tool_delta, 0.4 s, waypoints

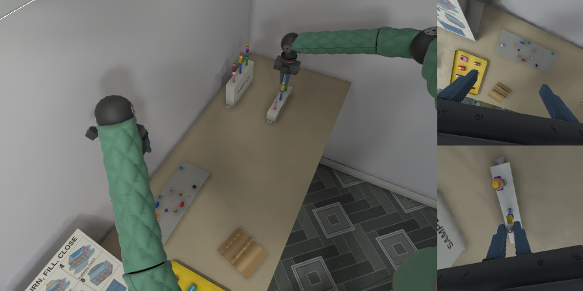R 291 963 1106, 0 100 0, 88 0 -47, 15. L -246 702 465, 0 100 0, 33 0 94, 110. Base. Camera 1123, -2 80 60, 100 2 0

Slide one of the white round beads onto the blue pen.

R500499512500500500497 L500500500500500500500 B500500500
